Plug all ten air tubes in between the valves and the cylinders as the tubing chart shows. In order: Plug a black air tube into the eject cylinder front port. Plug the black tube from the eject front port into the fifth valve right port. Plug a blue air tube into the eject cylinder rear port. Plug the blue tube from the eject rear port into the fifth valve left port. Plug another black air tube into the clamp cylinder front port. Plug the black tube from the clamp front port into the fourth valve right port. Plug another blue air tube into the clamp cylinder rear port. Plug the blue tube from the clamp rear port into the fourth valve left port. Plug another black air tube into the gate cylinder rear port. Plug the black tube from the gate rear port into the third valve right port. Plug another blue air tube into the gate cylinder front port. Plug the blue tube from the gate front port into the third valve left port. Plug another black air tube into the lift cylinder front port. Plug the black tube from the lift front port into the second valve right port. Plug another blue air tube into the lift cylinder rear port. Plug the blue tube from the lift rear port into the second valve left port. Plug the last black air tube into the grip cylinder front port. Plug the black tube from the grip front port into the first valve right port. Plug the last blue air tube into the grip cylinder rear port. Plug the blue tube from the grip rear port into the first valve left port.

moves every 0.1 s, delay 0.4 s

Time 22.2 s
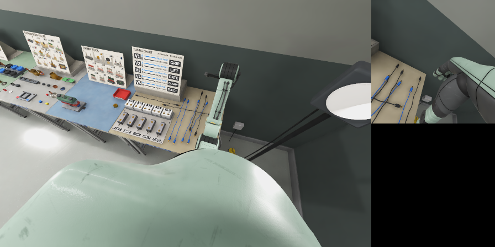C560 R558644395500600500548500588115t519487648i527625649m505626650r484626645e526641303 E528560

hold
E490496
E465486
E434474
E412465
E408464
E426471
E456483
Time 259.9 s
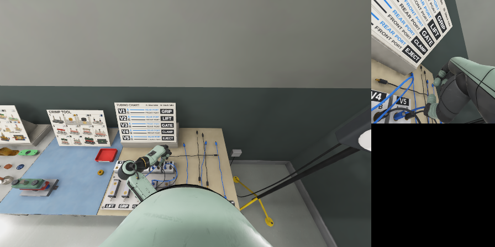C549 R473682341547588511543466584013t522534629i523579630m508552590r487549580e495665249 E500549

R524502506506515507500
R525502506507515507500
R525502507507515507500
R524502507507515507500
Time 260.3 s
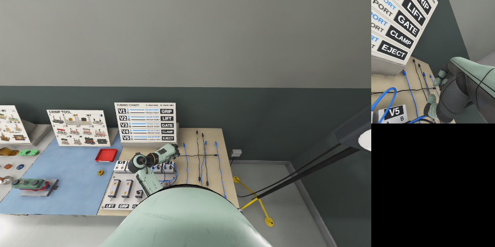C549 R484684344536593510565467569013t522534629i523579630m508552590r487549580e496665249 E500549

R524502507507515506500
R524502506507515506500
R524502506507515506500
R524502506507515505500
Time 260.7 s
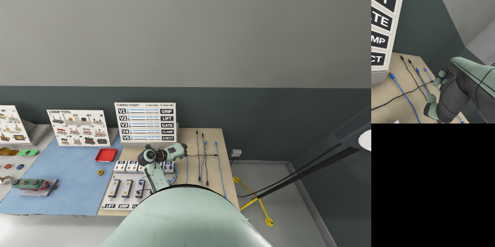C549 R494685347527595513582470548013t522534629i523579630m508552590r487549580e497665250 E500549

R525502506506516505500
R525502507507516505500
R525502507507515505500
R525503507507516504500
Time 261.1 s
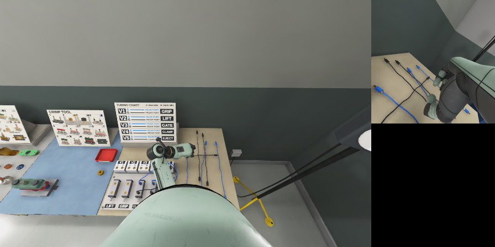C549 R505686350521596517594475524013t522534629i523579630m508552590r487549580e497665252 E500549

R525502507507516504500
R525502507507516504500
R525502506507516503500
R526502507507516503500
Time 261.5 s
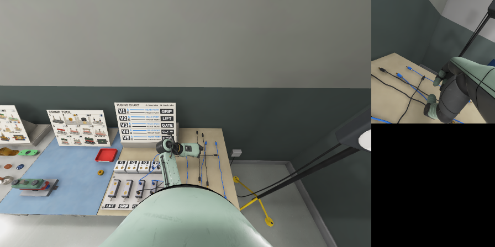C549 R516687353518596523598482498013t522534629i523579630m508552590r487549580e497665256 E500549

R526503507506516503500
R526505507506516503500
R525508508505516503500
R525512508504517502500
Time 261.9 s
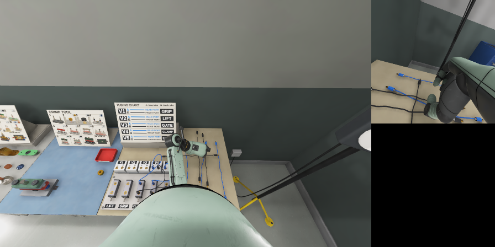C549 R527688356518594529596490472013t522534629i523579630m508552590r487549580e498664262 E500549

R525515508502517502500
R524518507501516502500
R521520506500515501500
R515524504500511500500
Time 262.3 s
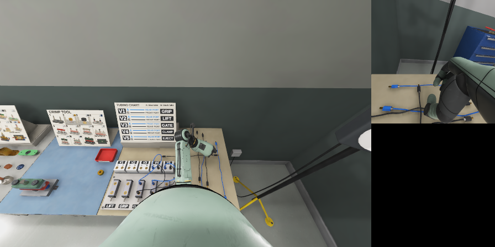C549 R539691360521592532586498449013t522534629i523579630m508552590r487549580e500662269 E500549

R509528503500507500500
R504529501500504501500
R501526500
R500519500
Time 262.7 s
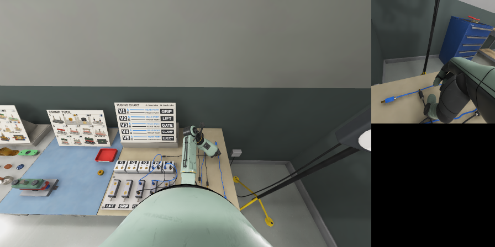C549 R549700362527592527571500430013t522534629i523579630m508552590r487549580e503659279 E500549

R500512500
R500505500
hold
hold
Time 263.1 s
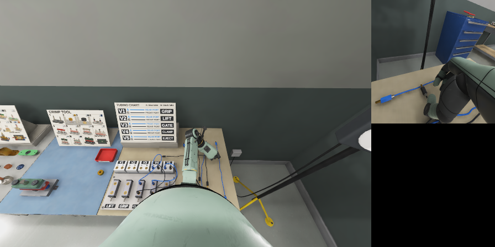C549 R551712363527593526567501426013t522534629i523579630m508552590r487549580e504658283 E500549

R501506500
R502512501
R502515502499501500500
R502517503
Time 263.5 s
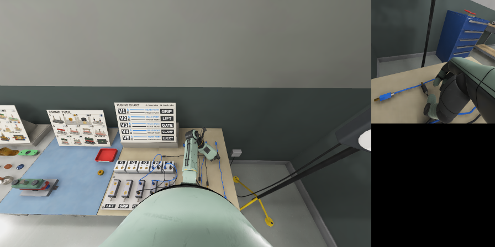C549 R551714363527593526567501426013t522534629i523579630m508552590r487549580e504658283 E500549

R502514502
R501510500
R500507499
R500504500
